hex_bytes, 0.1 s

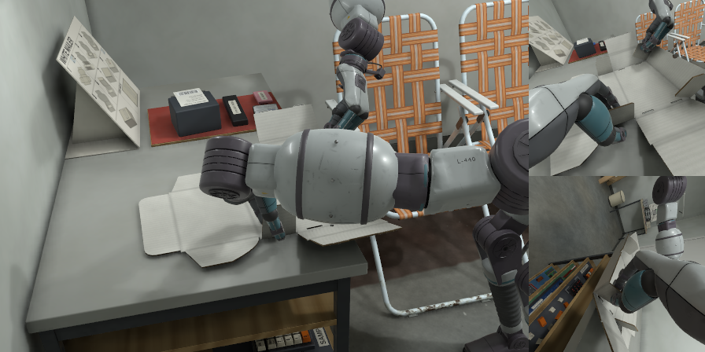R 115 599 1187, -61 77 -15, 24 0 -97, 0, tips 22 47 152, 31 64 154, 6 64 154. L -20 632 902, 33 94 8, 25 0 -97, 43, tips 22 -26 153, 29 -90 154, 6 -90 154. Base. Camera 1470, -3 50 86, 100 6 0

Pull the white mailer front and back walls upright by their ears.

800800800800800800FFF8008008008008008008008008008097FB806800800800AF18017ED80080080F80080080F800800800800
